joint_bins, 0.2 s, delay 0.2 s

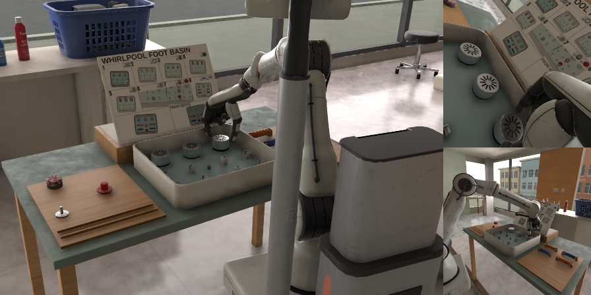R joints 12 21 93 26 59 -95, 692 -7 65, 3 1 -100, 72 69 3, 41, tips 21 24 176, 21 109 178, 9 62 105, -14 57 93, -30 56 84. Torso joints 347. Base. Camera -795 582 754, 84 -34 -42, -36 -93 2

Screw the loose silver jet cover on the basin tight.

128 131 125 124 133 124 59 128 130 128 128 126 128 128 128 128 128 128 128 128 128 128 128 128 128 128
